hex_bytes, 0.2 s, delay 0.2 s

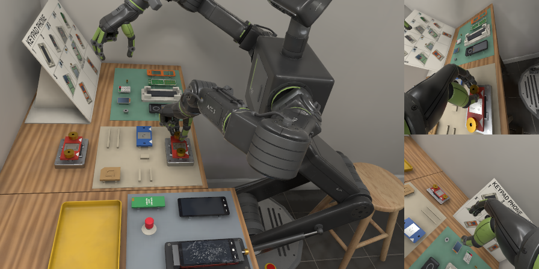R -198 435 925, 0 100 0, -92 0 -39, 62, tips 15 8 124, 24 85 125, 7 85 125, -10 41 66, -21 39 60. L 1 612 808, 0 100 0, 58 0 -81, 20, tips 15 -28 124, 24 -63 126, 6 -62 125, -10 -40 66, -21 -39 60. Camera 656, 7 60 80, 99 -12 0

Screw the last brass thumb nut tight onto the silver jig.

80080080080080080058B8008008008008008008008008008008008008008008008068028028017FFA98FA48008008007FD81B7ED7F78107F78018027DF8058027EF
